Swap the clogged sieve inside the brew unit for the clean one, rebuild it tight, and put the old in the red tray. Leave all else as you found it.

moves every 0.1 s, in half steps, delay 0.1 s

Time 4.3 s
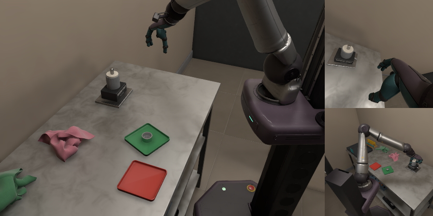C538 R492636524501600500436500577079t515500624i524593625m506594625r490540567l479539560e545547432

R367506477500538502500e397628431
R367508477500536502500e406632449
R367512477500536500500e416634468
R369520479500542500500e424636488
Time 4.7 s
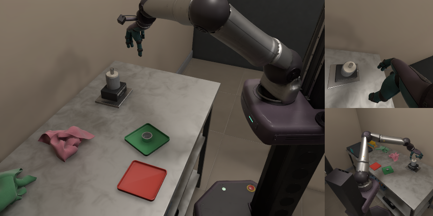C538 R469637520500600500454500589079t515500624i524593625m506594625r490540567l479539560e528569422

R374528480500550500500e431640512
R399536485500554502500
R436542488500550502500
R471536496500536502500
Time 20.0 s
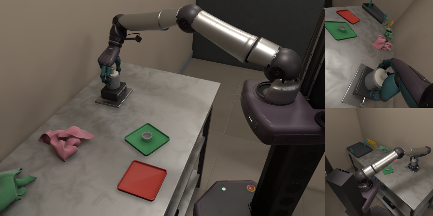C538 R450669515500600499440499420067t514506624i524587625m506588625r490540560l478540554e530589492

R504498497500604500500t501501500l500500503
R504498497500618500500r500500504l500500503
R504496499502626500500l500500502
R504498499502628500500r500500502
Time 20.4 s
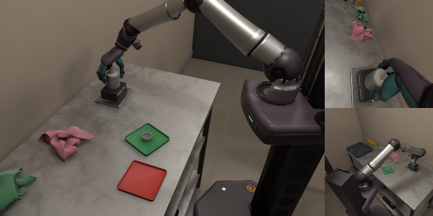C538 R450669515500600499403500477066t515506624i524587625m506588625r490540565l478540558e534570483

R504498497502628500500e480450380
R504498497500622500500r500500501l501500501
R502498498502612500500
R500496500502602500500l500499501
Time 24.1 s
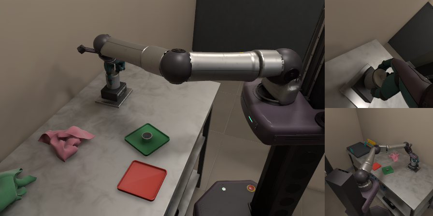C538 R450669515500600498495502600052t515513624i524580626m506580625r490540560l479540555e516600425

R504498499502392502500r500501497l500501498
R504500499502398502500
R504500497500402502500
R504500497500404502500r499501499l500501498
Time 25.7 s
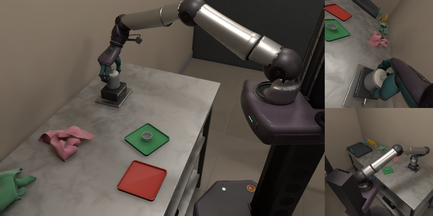C538 R449668515499600500457500410052t515513624i524579625m506579625r490543556l478542550e528595493

hold
R508498498500488498500
hold
hold
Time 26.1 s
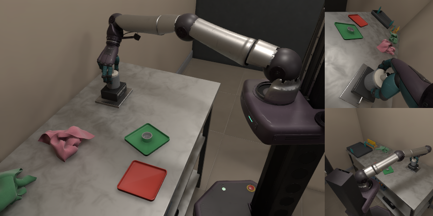C538 R449668515499600500469500405052t514513624i524579625m506579625r490543556l478542550e527603494

R506498499
hold
hold
R504498497500500500500
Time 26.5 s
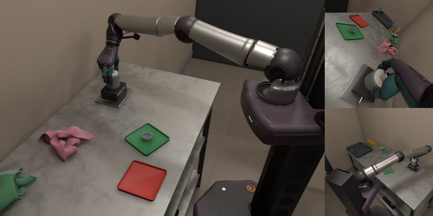C538 R449668515500600500469500405052t514513624i524579625m506579625r490543556l478542550e527604494

Rt504522497m500490498
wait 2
R506498499500502500500t503519498i499491499m501492499
R506498499498504500500t501508500i500496500m500497500
R506498501498506500500t500499500i500501500m500501500
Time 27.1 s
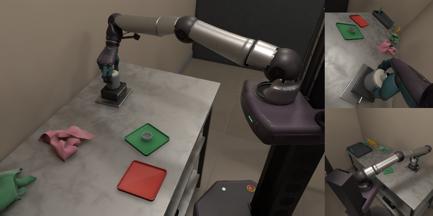C538 R449668515499600500469500405052t514512624i524579625m505579626r490543556l478542550e527603494

R506498501498512500500t500497500i500503500m500503500
R504498501500532500500t501496500i500505500m500505500
R504498499500554500500t501494500i500507500m500507500r500498504l500499503
R504496499500568500500t501496500i500505500m501505500r500499503
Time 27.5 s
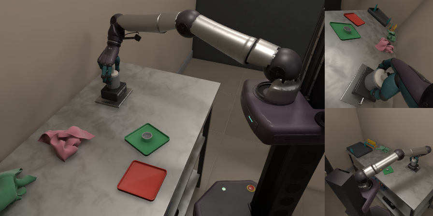C538 R450669515500600499449499414064t515507624i524586625m505586626r490542558l478541552e529593493

R506496499500584500500t500498500r500498507l501498506
R504496499500602500500r500499504l500499503
R504496497500618500500t500501500r500500504l501498503e524388436
R504498497500626500500r500500502l501499503
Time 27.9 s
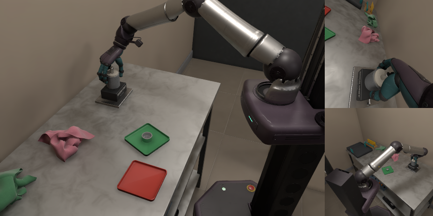C538 R450668515500600499409499459066t515506624i524587625m506587626r490541563l478539557e534573487

R504498497502628500500r500500502
R504500499502630498500r500500502
R504498499502624498500r500500502l500500501
R502498500502614500500r500499501l500500501
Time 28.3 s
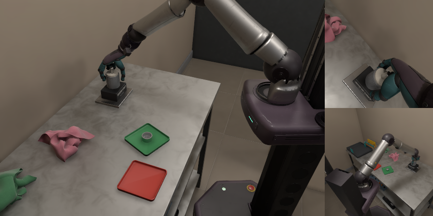C538 R451669515501600498405502532066t515506624i524587625m506587626r490541565l479539559e532563469

R500496500502604502500r500499501e430556310
R498494500502598502500
R495492497502596502500
R495490495504596499500
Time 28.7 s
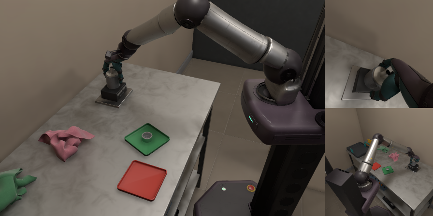C538 R451669515499600498440501580066t515506624i524587625m506587626r490540566l479539560e521575438

R495492495504600499500
R495494495504604497500
R497498496502612498500
R500500498502620498500e472612546
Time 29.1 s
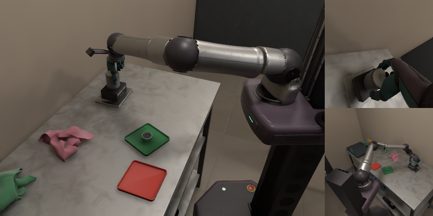C538 R450668515498600499499501600066t515506624i524587625m506587626r490540566l479539560e516599425

R502502498502616498500
R504504497499608496500
R504502497499596496500
R504502499499578496500
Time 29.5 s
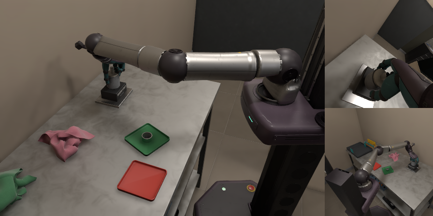C538 R449668515498600500558501581066t515506624i524587625m506587626r490540566l479539560e512610441

R506500499499556496500
R508500498498532498500
hold
hold
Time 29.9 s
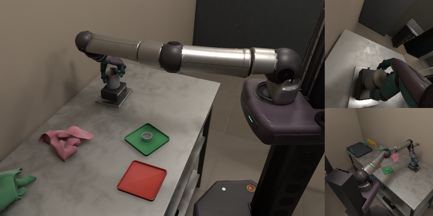C538 R450668515499600500573501569066t515506624i524587625m506587626r490540566l479539560e513612457

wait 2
Rt500502500i500497500m500498500
R504500497500498500500t500505500i500495500m500495500
Ri500495500
Rt500505500i500495500m500495500
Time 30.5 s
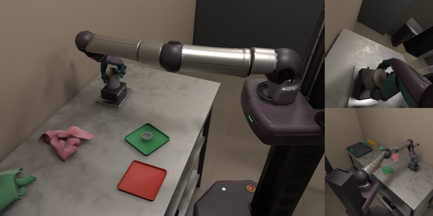C538 R450669515499600500572501569058t515510624i524583625m506583626r490540566l479539560e513612457

R502496500500496500500t500504500i500495500m500495500
R502498500500494500500t500499500i500499500m500495500
R502498500500484500500t500499500m500498500
R502498500500470500500t500507500i499496500m500497499r500500499l500500499
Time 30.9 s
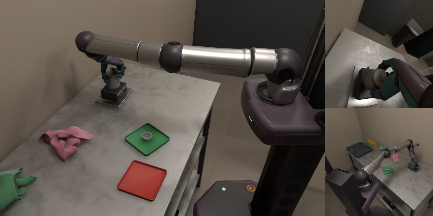C538 R450669515499600499570501572056t515510624i524581625m506580626r490540566l479539560e512612454

R502498498500446500500t501516498i499492499m500493498r500500497l500500498e499486392
R502496498500426500500t501522497i499489499m500490497l501500497
R504496497502406502500t501520497r500500497
R504496499502392502500t501520497i499488499m500488498r500500497l501501497e520454382
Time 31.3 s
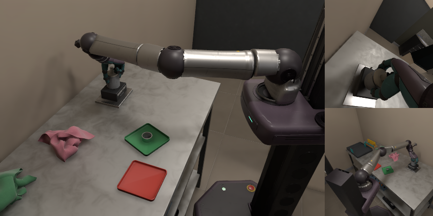C538 R450669515500600499544501590052t515513624i524581625m506579625r490540563l479539557e513608436

R504496499502384502500r500500497
R504496499502382502500r500500497l500500498
R504496499502384502500r500500497l500500498
R504498497502392502500e530364547
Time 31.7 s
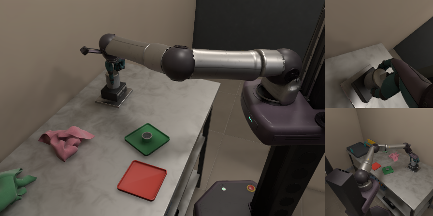C538 R450668515500600499470501595052t516513624i524581626m506579626r490540560l479539554e517593426

R504500497502398502500
R504500497500402502500t499520497r500501498l500501498
R504500497500404502500
R503500495500402500500e566412681
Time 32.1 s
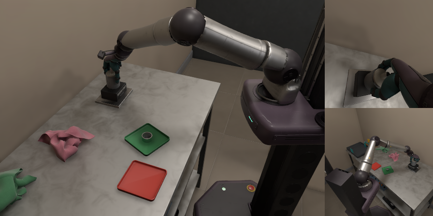C538 R450668515500600499422500562051t516514624i524581626m506579626r490541557l479540552e524569446

R503498495500394500500t499519497r499501499l500501499e564450679
R503498495498384502500
R504498497498376502500e538520643
R504498497496374503500t502518497i499487498r500502499l500501500
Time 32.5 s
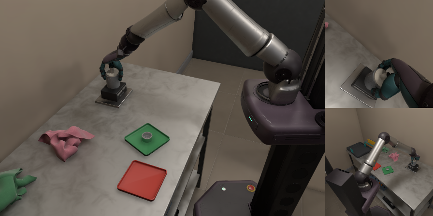C538 R450668515501600501401501511051t513514624i524581626m505580626r490542556l478541551e534564474

R504498497498372502500
R504498497498374500500
R506498499498382500500t504520497i499489499m501488497
R506498499498392500500
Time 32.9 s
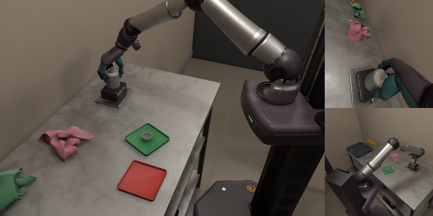C538 R449668515500600501426500433051t513513624i524579625m505579626r490543556l478542551e532578489

R506498499498408500500
R506498499498428500500
R508498498500452498500
R508498498500474498500
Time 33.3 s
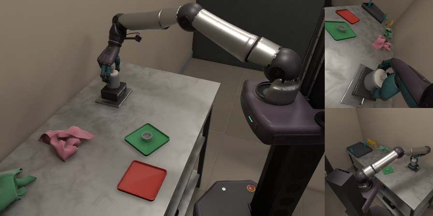C538 R449668515499600500464500407051t514513624i524579625m506579626r490543556l478542551e528599494

hold
hold
hold
Rt505521497m500489497
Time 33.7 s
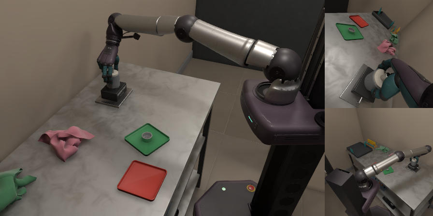C538 R449668515500600500469500405051t513513624i524579625m506579626r490543556l478542551e527603494

R504498497500500500500
hold
hold
hold
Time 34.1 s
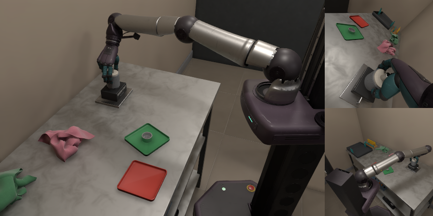C538 R449668515499600500470500405051t514513624i524579625m506579626r490543556l478542551e527604494

R504498497500500500500
Rt506521497i498489498
hold
hold
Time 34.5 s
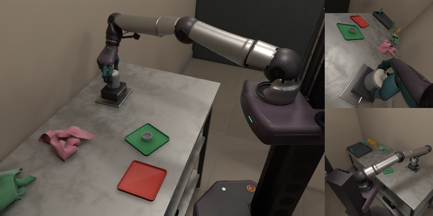C538 R449668515499600500470500405051t515512624i524579625m505579625r490543556l478542551e527605494

Ri498490499m501490498
R506498499500504500500t502510499i499495500m500495499
R508498498500506500500t499500500i501500500m500501500
R508498498498510500500t500497500i500502500m500502500
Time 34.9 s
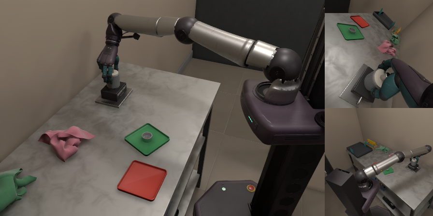C538 R449668515499600500470500405052t515512624i524580625m505579626r490543556l478542551e527603494

R506498499498514500500t501496500i500504500m500504500
R502498500500534500500t502494500i500507500m501507500r500498502l500499502
R500496500500554500500t501496500m501508500r500499504l500499503
R502496498500572500500t500498500i500503500m501505500r500498507l501498506
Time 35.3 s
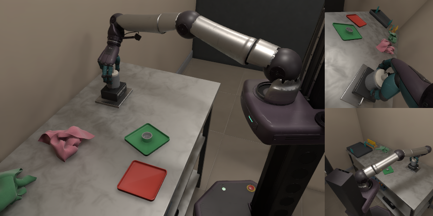C538 R450668515500600500454499411065t515506624i524587625m506587626r490542558l478541552e529593493

R504496497500588500500m500501500l501499503
R504496497500606500500m500499500r500500504l501498503
R504496497500620500500r500500502l501499503e524388436
R504498499500628500500r500500502
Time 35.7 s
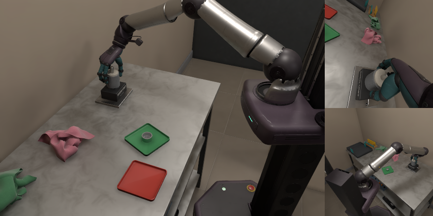C538 R450668515500600499417499444067t515506624i524587625m506588626r490541563l479539557e535573487

R504498499502628500500l500500502
R506500499502628498500r500500501
R504498499502622500500r500499501l500500501
R502498500502612500500
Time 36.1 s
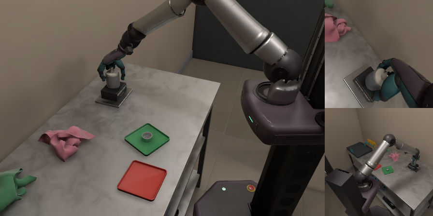C538 R450669515501600498401501517066t515506624i524587625m506588626r490541565l479539559e533563469

R500494500502604502500
R498494500502600500500e428604298
R496492499504600499500
R493490497504602499500
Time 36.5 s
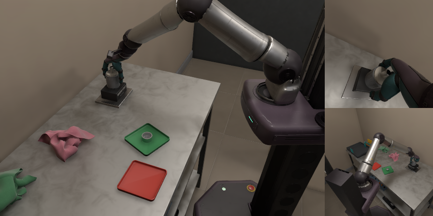C538 R451669515500600497436502577066t515506624i524587625m506588626r490540566l479539560e521576438

R495490495504604499500
R497494495504610499500
R497498496502618498500
R499500496502622498500
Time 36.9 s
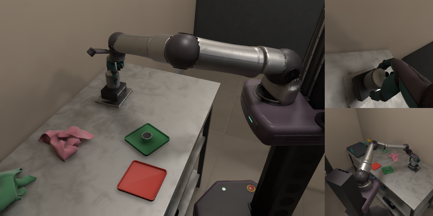C538 R450668515499600498495502600066t515506624i524587625m506588626r490540566l479539560e516599426

R502500498502616498500
R504502499501608496500
R504502499499592496500
R504500499499572496500
